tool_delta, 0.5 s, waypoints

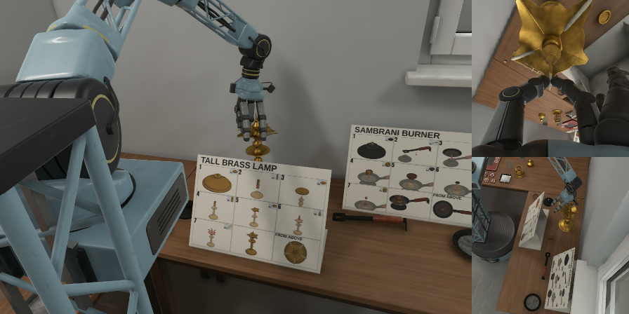R -13 520 1112, -20 98 -8, 36 0 -93, 0, tips 0 -13 176, 30 109 169, 0 11 178, -30 109 169. Camera 805, -4 50 86, 100 7 0

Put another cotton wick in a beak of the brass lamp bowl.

R501499504500500500499t500504499i500500500m500494498r500501499
